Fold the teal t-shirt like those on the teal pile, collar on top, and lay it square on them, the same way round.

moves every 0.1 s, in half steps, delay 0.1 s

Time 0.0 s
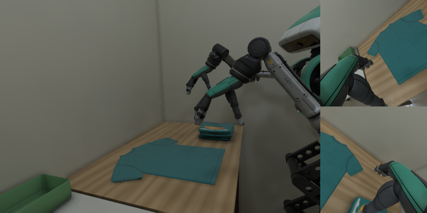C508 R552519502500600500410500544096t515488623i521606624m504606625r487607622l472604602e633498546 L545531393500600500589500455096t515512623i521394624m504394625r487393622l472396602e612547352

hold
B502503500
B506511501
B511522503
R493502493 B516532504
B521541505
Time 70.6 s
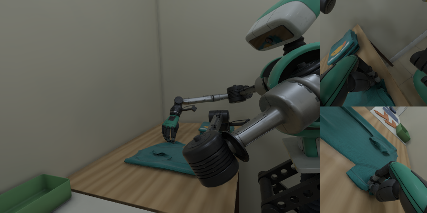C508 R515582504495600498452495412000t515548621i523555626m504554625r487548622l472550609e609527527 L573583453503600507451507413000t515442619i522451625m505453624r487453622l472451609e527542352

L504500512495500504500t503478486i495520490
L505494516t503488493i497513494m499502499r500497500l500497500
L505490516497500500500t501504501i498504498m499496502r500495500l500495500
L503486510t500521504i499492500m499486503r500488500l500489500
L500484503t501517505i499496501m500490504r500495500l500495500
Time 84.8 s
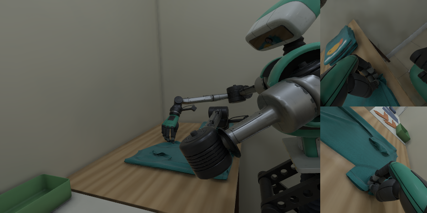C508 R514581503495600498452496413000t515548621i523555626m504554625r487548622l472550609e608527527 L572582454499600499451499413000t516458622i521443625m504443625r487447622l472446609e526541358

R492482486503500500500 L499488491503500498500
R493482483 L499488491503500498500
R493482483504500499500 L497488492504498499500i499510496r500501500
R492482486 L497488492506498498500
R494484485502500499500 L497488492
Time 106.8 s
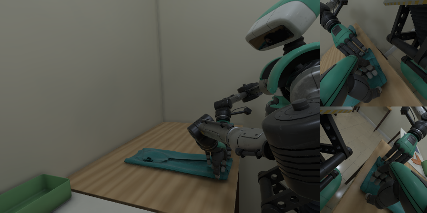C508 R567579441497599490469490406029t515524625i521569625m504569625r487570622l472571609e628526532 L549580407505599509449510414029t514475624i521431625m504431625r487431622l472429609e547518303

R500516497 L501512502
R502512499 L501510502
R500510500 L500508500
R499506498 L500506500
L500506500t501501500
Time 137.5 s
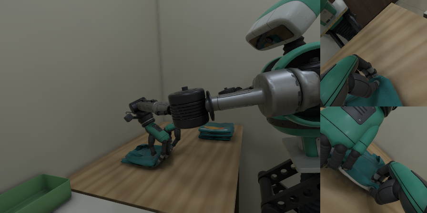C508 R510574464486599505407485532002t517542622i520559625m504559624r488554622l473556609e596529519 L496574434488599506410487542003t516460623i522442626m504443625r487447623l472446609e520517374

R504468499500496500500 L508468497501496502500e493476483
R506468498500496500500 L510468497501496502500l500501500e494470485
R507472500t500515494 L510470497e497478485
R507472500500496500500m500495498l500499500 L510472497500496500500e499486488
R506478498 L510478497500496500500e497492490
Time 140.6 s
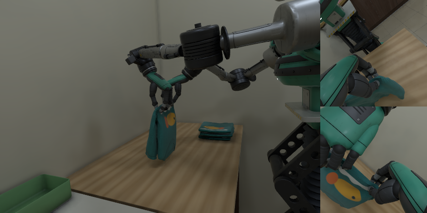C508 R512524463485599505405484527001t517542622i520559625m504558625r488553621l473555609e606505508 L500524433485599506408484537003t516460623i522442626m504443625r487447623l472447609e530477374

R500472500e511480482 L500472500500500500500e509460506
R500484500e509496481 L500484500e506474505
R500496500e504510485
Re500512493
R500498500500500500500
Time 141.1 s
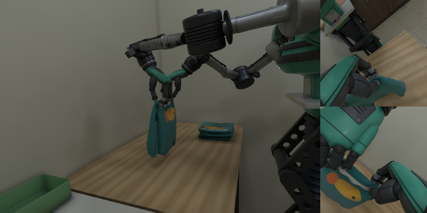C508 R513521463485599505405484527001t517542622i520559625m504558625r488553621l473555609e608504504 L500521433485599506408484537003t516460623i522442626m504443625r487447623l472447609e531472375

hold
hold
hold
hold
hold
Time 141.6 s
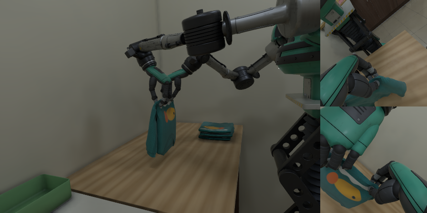C508 R513520463485599505405484527001t517542622i520559625m504558625r488553621l473555609e607504504 L500520433485599506408484537003t516460623i522442626m504443625r487447623l472447609e531472375

hold
hold
hold
hold
R500498500
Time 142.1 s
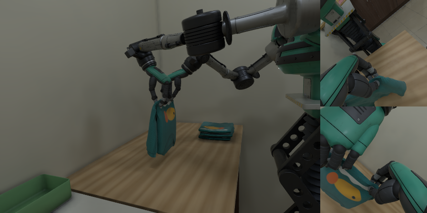C508 R513520463485599505405484527001t517542622i520559625m504558625r488553621l473555609e607504504 L500520433485599506408484537003t516460623i522442626m504443625r487447623l472447609e531472375

L502498499499500498500
B499499500
Lt502482493 B493497500
B483492500
R507494500500500500500 Li498514495 B473487500
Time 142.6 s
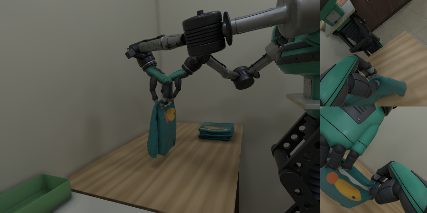C508 R515521463486599505405485527001t517542622i520559625m504558625r488553621l473555609e611504504 L502521433487599506408485537002t516460623i522442626m504443625r487447623l472447609e535472376

L513492501 B465483500
Lr500502499 B457480500
Lt502482492m500507497 B452478500
B450476500
B449476500
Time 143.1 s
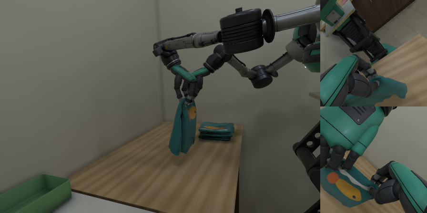C508 R542520464486599505405485527001t517542622i520559625m504558625r488553621l473555609e637504505 L530520434486599506408485537002t516460623i521442626m504443625r487448622l472447609e561472377

Ll501501500 B451477501
B455479501
B461481500
B469485500
Li500515494 B479490500
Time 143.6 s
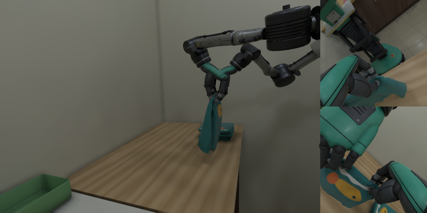C508 R568520465485599505405484527001t517542622i520559625m504558625r488553621l473555609e662504506 L556520435485599506408484537002t516460623i521442626m504443625r487448622l473448609e586472377

B490495500
R492504499
hold
hold
hold
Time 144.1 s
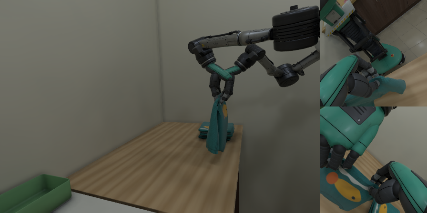C508 R569521465486599505405485527001t517542622i520559625m504558625r488553621l473555609e665504506 L557521435486599506408485537002t516460623i522442626m504443625r487448622l473448609e588472377

hold
hold
hold
hold
hold
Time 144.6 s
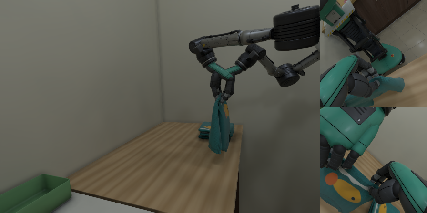C508 R570520465486599505405485527001t517542622i520559625m504558625r488553621l473555609e665504506 L557520435486599506408485537002t516460623i522442626m504443625r487448622l473448609e588472377

hold
hold
hold
hold
hold
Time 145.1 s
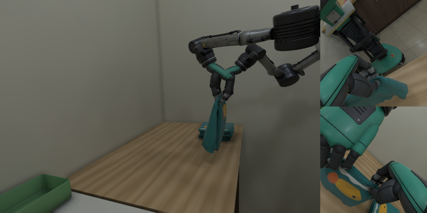C508 R570520465486599505405485527001t517542622i520559625m504558625r488553621l473555609e664504506 L557520435486599506408485537002t516460623i522442626m504443625r487448622l473448609e588472377

hold
hold
hold
hold
hold
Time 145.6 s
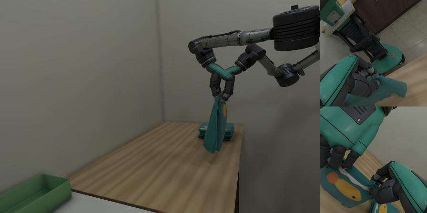C508 R570520465486599505405485527001t517542622i520559625m504558625r488553621l473555609e664504506 L557520435486599506408485537002t516460623i522442626m504443625r487448622l473448609e588472377

hold
hold
hold
hold
hold
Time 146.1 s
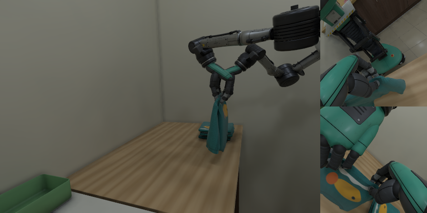C508 R570520465486599505405485527001t517542622i520559625m504558625r488553621l473555609e664504506 L557520435486599506408485537002t516460623i522442626m504443625r487448622l473448609e588472377

hold
hold
hold
hold
hold
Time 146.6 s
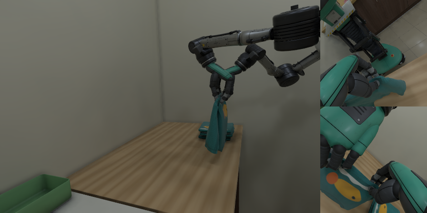C508 R570520465486599505405485527001t517542622i520559625m504558625r488553621l473555609e664504506 L557520435486599506408485537002t516460623i522442626m504443625r487448622l473448609e588472377

hold
hold
hold
hold
hold
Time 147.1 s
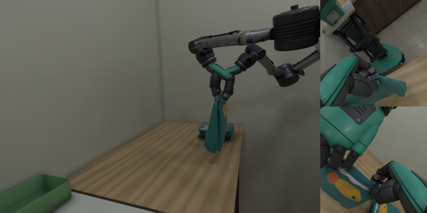C508 R570520465486599505405485527001t517542622i520559625m504558625r488553621l473555609e664504506 L557520435486599506408485537002t516460623i522442626m504443625r487448622l473448609e588472377

hold
hold
R502500499 L502498499
R509500496 L508498497500502500500
R517498493498502501500 L517496493
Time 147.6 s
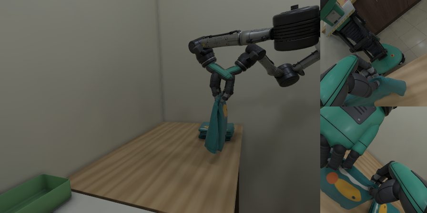C508 R570520465486599505405485526001t517542622i520559625m504558625r488553621l473555609e665504506 L558520435486599506408485537002t516460623i522442626m504443625r487448622l473448609e588472377

R520498490497502500500 L522496489e493498473
R525498490 L523496488e493494470
R526498488500500497500 L527496486500500497500e493492470
R528498487 L531498485e493490470
R531498485500500497500 L531498485499500496500e493486470
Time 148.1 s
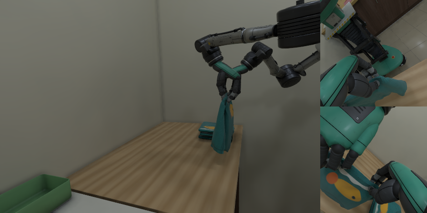C508 R577520461486599504405486528001t517542622i520559625m504558625r488553621l473555609e667505507 L565519431486599506408485538002t516460623i522442626m504443625r487448622l473448609e587471369

R534500483499500496500 L533498484e493484470
R536502481 L534500483499500496500e495484469
R535500484498500497500 L534500483499500496500e497482472
R537504483499500496500 L537504483498500494500e498484477
R540506483498500494500 L538506485498500494500e498494477
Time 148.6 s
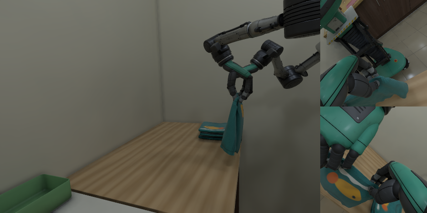C508 R587520457489599503405489528001t517542622i520559625m504558625r488553621l473555609e670506507 L574520427490599505408489538002t516460623i522442626m504443625r487448622l473448609e585466361

R541510482498500494500 L539510482498500494500e499506478
R540512483499500491500 L537514483497500492500e500510480
R537516483499502491500 L537516486497502492500
R537524483499502491500 L535522484496502491500
R532520486497500492500t501516494 L532520486497500492500
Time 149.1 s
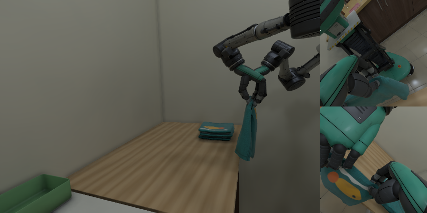C508 R598525452496600501404496529001t517542622i520559625m504558625r488553621l473555609e673510506 L585524422496600502408496539002t516460623i522442626m504443625r487448622l473448609e585469356

R529526489497500492500 L529526489497500492500
R523530491499502491500 L521530492497500492500
R517532493499502491500i500486495m501494498r500499500l500499500 L515532494497502492500
R508532494498500494500 L509534496497502492500
R503534498498500494500 L503534498498500494500
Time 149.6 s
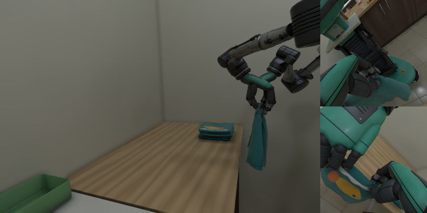C508 R603533450503600499404503529001t517542623i521559625m504558625r488553621l473555609e676513505 L590532420503600499408503540002t516460623i522442626m503443625r487448622l473448609e586474355

R500534500498500494500t500517493r500499500l500499500 L502534499499500496500
R500532500499500496500i499486495 L500532500498500497500
R498530501499500496500m500493497 L498530501498500497500
R498528501498500497500i499485495r500499500e507500503 L498528501499500496500e501506512
R498526501e507498503 L498526501
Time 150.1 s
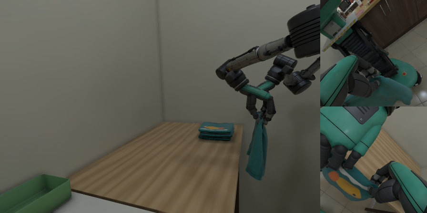C508 R603542450508600498405508529001t517542623i521559626m504558625r488552622l473554609e679514505 L590541420507600497408508539002t516460623i522442626m503443625r487448622l473448609e587477358

R498520501499500498500 L497520502499502498500
R500512500r500499500l500499500 L497512500
R500504500t500518492
hold
hold
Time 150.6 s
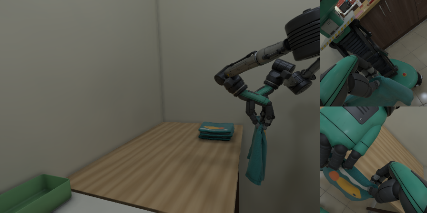C508 R603545450509600497405509529001t517542623i521558626m504557625r488552622l473553609e679514505 L590544420508600497409509540002t516460623i522442626m503443625r487448622l473448609e587478359

hold
hold
R501498502
hold
hold
hold
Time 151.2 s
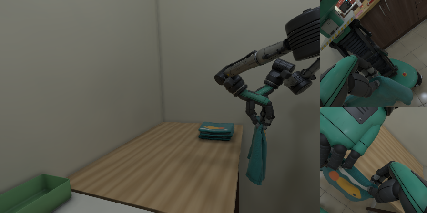C508 R603545450508600497405509529001t517542623i521558626m504557625r488552622l473553609e680514505 L590544420508600497409509540002t516460623i522442626m503443625r487448622l473448609e587478359

hold
R500504500e503512493 L500504500e503520498
R500516500e507534485 L500516500e508552494
R500532500e508554480 L502532499e510576493
R500544500e509566479 L502544499e509586496
R500552500e512568479 L500552500e509588499
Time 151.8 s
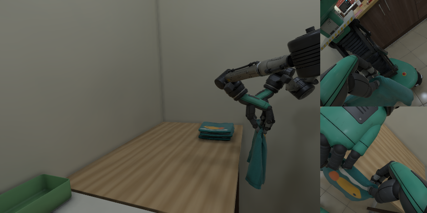C508 R603551450509600497405509529001t517542623i521558626m504557625r488552622l473553609e682524501 L590551420508600497409509540002t516460623i522442626m503443625r487448622l473448609e589493358

R500550500e509564481 L500550500499500498500e507580500
R500542500e502558486 L500542500e503568500
R502542499e501558487 L500542500500500500500e502564499
R502542499e501558487 L501542502e500564497
R500540500500500500500e501558487 L500540500e500564497
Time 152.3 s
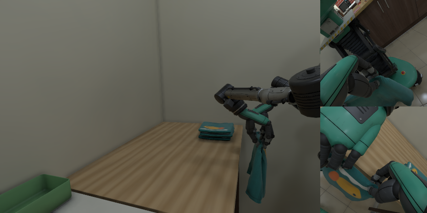C508 R603565450509600497405509529001t517542623i521558626m504557625r488552622l473553609e684541498 L590564420509600496409510540002t516460623i522442626m503443625r487448622l473448609e590512358

R500540500e502558486 L500540500e499560498
R500542500e504558485 L500542500e496554498
R500540500e501556484 L500538500e492548496
R500534500e501558482 L500534500e491546494
R500526500e498558480 L500526500e489544495
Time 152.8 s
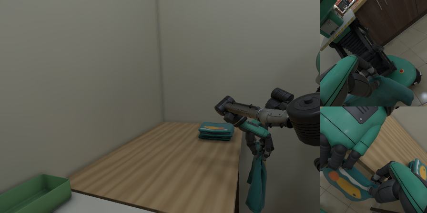C508 R603575450509600497405509529001t517542623i521558626m504557625r488552622l473553609e684557494 L590575420509600496409509540002t516460623i522442626m503443625r487448622l473448609e588527357

R500514500e499542478 L500514500e492528496
R500502500e503518483 L500502500501500502500
hold
hold
hold
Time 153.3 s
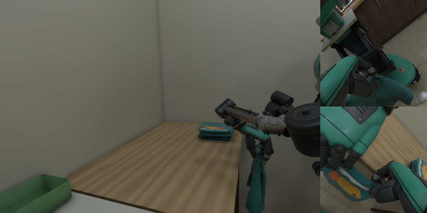C508 R603577450509600497405509529001t517542623i521558626m504557625r488552622l473553609e684562490 L590576420508600497409508540002t516460623i522442626m503443625r487448622l473448609e587530357

R500502500
hold
hold
hold
hold
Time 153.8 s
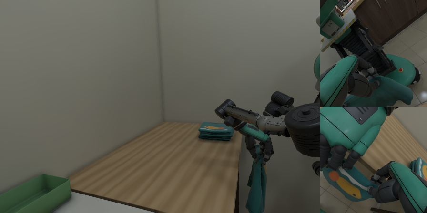C508 R603577450509600497405509529001t517542623i521558626m504557625r488552622l473553609e685562490 L590577420508600497409509540002t516460623i522442626m503443625r487448622l473448609e587530357

hold
hold
hold
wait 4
R495500504501502502500 L494500502
R490500507 L487500502499500498500
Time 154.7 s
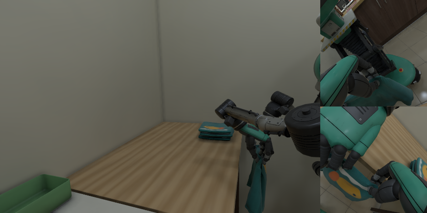C508 R603577450509600497405509530001t517542623i521558626m504557625r488552622l473553609e684562490 L590577420508600497409509540002t516460623i522442626m503443625r487448622l473448609e587530357

R486500508 L484500505e493488510
R483500510 L483502507e490482510
R480500510 L481500509e491482511
R480500510 L480500510e492484513
R478500511 L478500511e492484516
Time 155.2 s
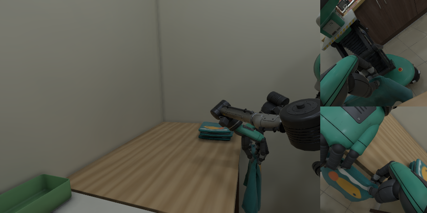C508 R598577452508600497405509530001t517542623i521558626m504557625r488552622l473553609e682562490 L585577422509600496409510540002t516460623i522442626m503443625r487448622l473448609e585527360

R477502512 L475500510e493484517
R474502512 L475500510e491478519
R474502512 L474502512e490474520
R472502513 L472502513e492474523
R473500514 L472500513500498500500e493474525
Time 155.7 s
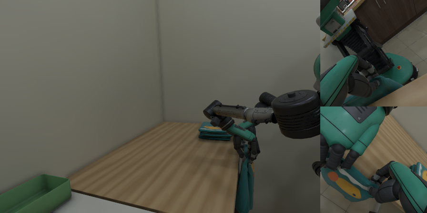C508 R591578455508600497405509530001t517542623i521558626m504557625r488552622l473553609e677561490 L578578425509600496409510540002t516460623i522442626m503443625r487448622l473448609e583521366

R473500514 L472500513e494472526
R472502513 L472502513e496476528
R472502513 L472502513e497478530
R474500512 L471502511e500486527
R474500512 L473500510e504492529
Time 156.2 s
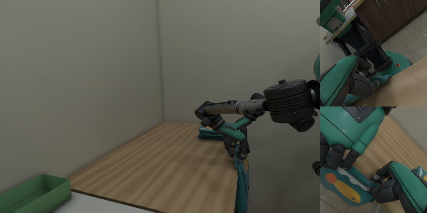C508 R584578459508600497405509530001t517542623i521558626m504558625r488552622l473553609e673559490 L571578429509600496409510539002t516460623i522442626m503443625r487448622l473448609e582515374

R474500512 L475502510
R475500510 L475502510
R478504511 L477502509
R480502510 L480500510
R481500509 L481500509
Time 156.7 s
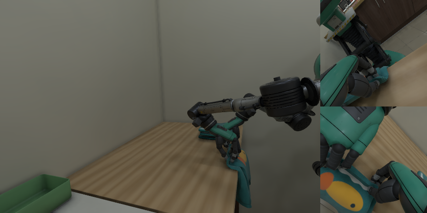C508 R577579462508600497405509530001t517542623i521558626m504558625r488552622l473553609e669558490 L564578432509599496409510539002t516460623i522442626m504443625r487448622l473448609e584514383

R485500506 L483500507
R487500507 L486500505
L492500503
R498498501
hold
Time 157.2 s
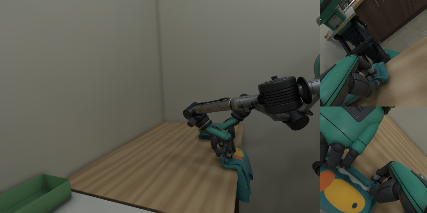C508 R574579463508600497405509530001t517542623i521558626m504558625r488552622l473553609e667557490 L561579433509600496409510539002t516460623i522442626m504443625r487448622l473448609e586514388

L500500500501500502500
hold
hold
hold
hold
